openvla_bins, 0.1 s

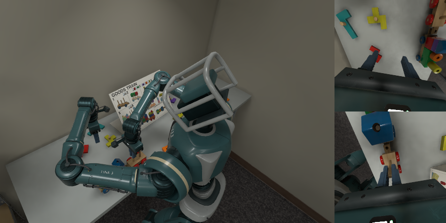R -175 220 992, -8 74 66, -70 -51 49, 9. L -366 122 988, -8 74 66, 51 60 -62, 65. Base. Camera 938, 8 -75 -66

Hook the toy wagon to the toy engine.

129 130 130 128 128 128 1 128 128 128 128 128 128 150 128 128 128
